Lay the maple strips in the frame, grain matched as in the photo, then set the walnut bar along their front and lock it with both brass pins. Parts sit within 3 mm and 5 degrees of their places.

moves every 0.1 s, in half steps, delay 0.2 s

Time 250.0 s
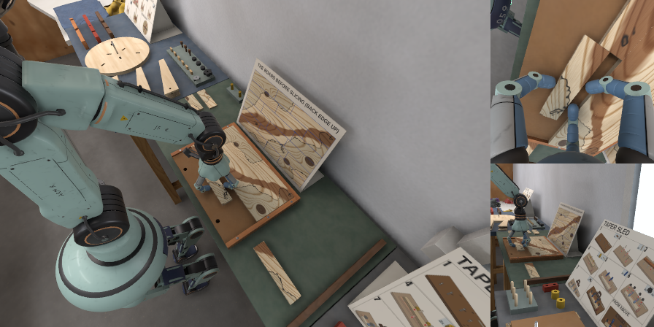C557 R477667341504600503583495555054t500461640i527518635m472518636e413549307

R511498509504500493500t500500499m499500500
R520500512t500501499
R525500515
R524502516
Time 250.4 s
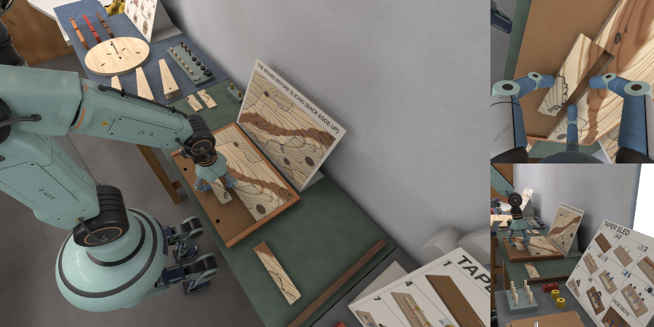C557 R478665342511599508583486554058t500462639i531519639m468519639e412549306

R517500512
R504500504
R496494498t500502500
R492488497500500500500
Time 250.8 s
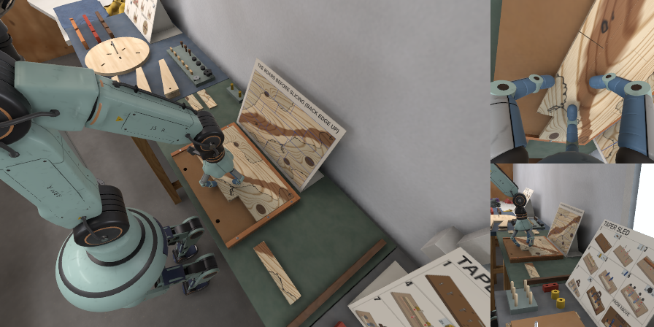C557 R482665344511599508583487554059t500461639i531519639m468519639e415549308

R490478507
R488472525
R480476558499500501500
R471484588
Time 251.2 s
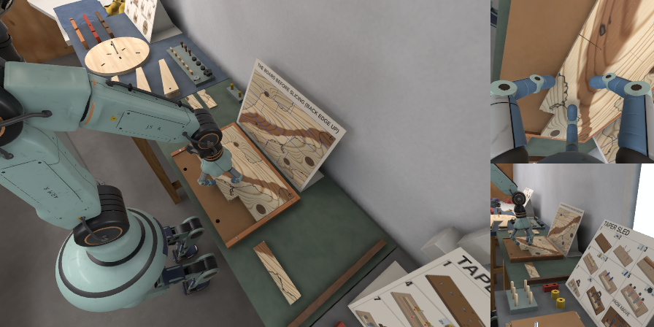C557 R481662345511599508583486554058t500463639i531519639m468519639e412549306

R465494608498500504500
R459500616497500506500
R459504619496500507500
R459504622498500507500
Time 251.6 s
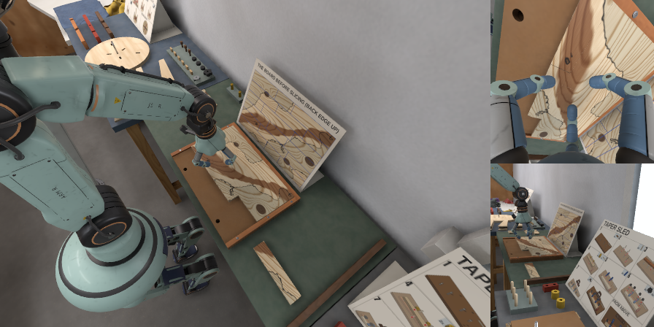C557 R474659365509599506583489555058t500463639i531519639m468519639e420550309

R457502621498500507500
R459502619497498508500
R459502622497498508500
R457502623497500508500
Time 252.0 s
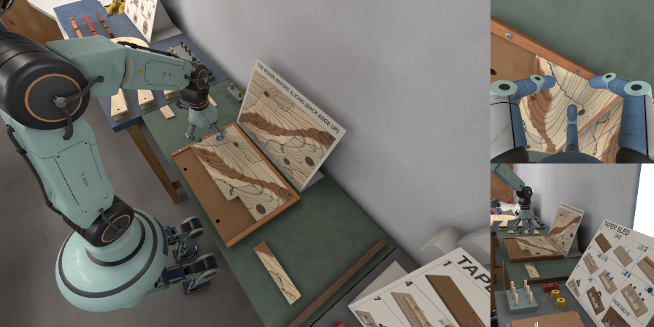C557 R463659394504600502583496555058t500463639i531519639m468519639e429554324

R456502622497500508500
R459504619498500507500
R460508618500500506500
R462512614500500506500
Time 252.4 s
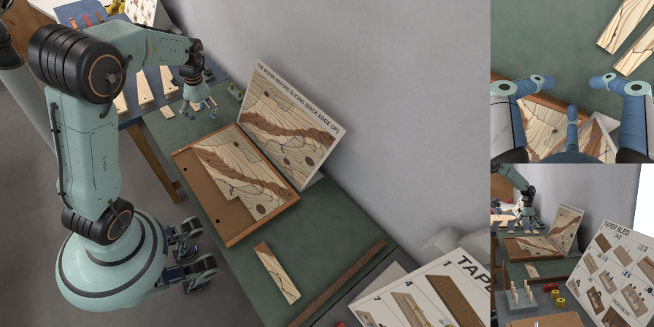C557 R454660420499600498583502555058t500463639i531519639m468519639e432562344

R469526590
R479538562
R489540532
R497534511
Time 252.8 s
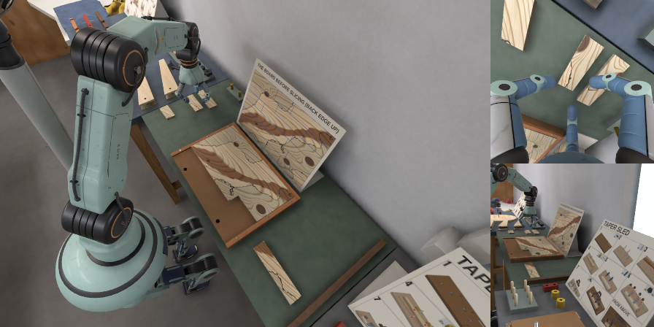C557 R448664438496600497583505555058t500463639i531519639m468519639e432573361

R500518500
hold
hold
hold
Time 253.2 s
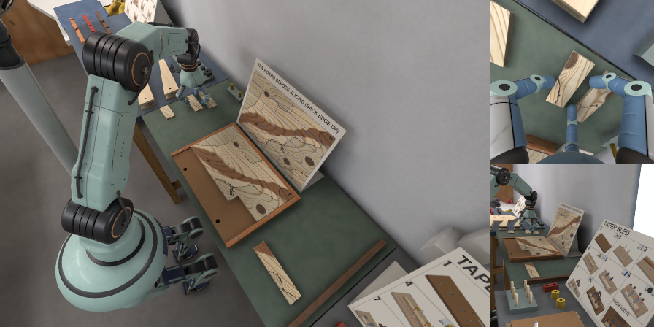C557 R447669440496600498583504555058t500463639i531519639m468519639e432574362

hold
R500502500
R497504500
R497510500499498501500
R497514500
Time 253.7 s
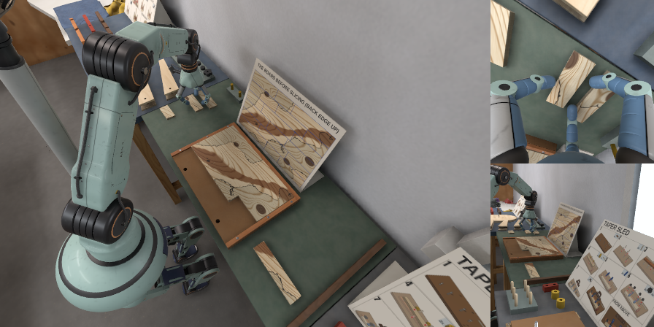C557 R446670440496600498583504555058t500463639i531519639m468519639e432574362

R500514500500500500500
R500510500
hold
Ri501500500
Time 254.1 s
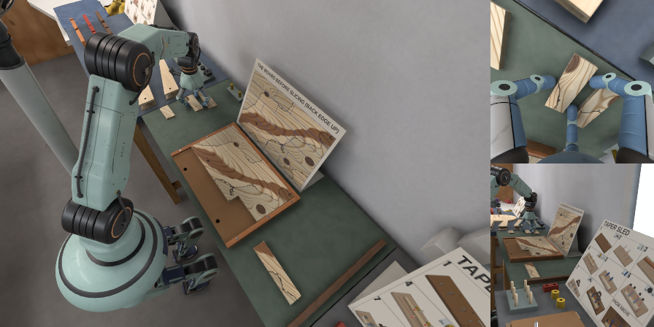C557 R446672440496600498583504556058t500463639i531519638m468518638e432575363

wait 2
R500506500t500508495i491494494m510494494
R500508500t500506498i497498499m503498499
R500510500t500504498i495497498m506497498
R500508500t500502500i498498500m502498500
Rt500503498i497498499m503498499
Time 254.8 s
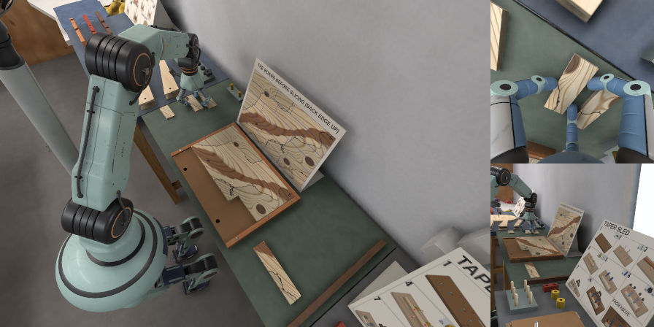C557 R446673440496600498583504556048t500467636i527516635m473516635e433575364

Ri497497499
Rt500504497i497497498m503498498
Rt500505497
R500504500t500507495i495496496m505496496
